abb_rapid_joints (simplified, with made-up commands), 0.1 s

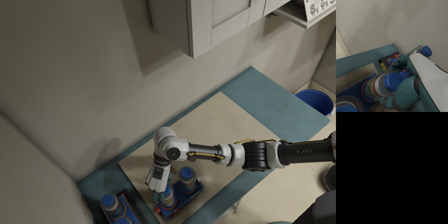R joints 42 25 75 53 -98 -52, 569 -332 1027, -1 -1 -100, 58 81 -1, 59, tips 15 11 125, 24 85 125, 6 85 125, -10 40 63, -21 39 57. Torso joints 446. Base. Camera 524 27 1965, -4 -60 -80, -97 21 -12
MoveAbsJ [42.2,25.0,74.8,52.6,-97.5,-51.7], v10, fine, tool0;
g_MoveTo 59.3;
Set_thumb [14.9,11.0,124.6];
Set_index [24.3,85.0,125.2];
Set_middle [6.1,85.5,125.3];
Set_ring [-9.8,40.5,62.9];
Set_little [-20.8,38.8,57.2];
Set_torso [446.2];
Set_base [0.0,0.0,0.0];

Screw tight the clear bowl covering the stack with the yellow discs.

MoveAbsJ [33.6,23.8,88.4,39.8,-88.9,-24.1], v600, fine, tool0;
g_MoveTo 44.2;
Set_thumb [17.0,41.8,118.6];
Set_index [22.2,66.1,123.2];
Set_middle [6.1,66.5,121.3];
Set_ring [-9.8,40.5,60.9];
Set_little [-20.1,39.8,54.5];
Set_base [0.1,0.1,0.0];
